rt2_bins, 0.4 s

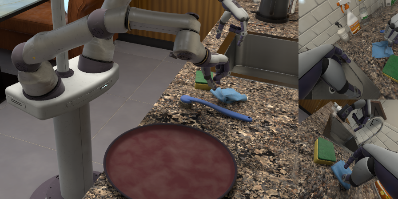R 657 85 58, 20 22 -95, 12 96 25, 1, tips 17 34 137, 24 68 138, 6 36 98, -11 30 88. L 593 306 138, -2 -14 -99, -100 0 2, 50, tips 17 3 137, 26 -92 138, 6 -37 99, -11 -31 88. Camera 1149 -1034 694, -49 71 -51, 81 59 4

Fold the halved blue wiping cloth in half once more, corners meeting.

0 128 127 128 128 128 126 251 128 128 128 128 128 128 128 128 128 128 128 128 131 124 126 128 128 126 144 128 124 128 128 133 129 128 128 128 128 128 128
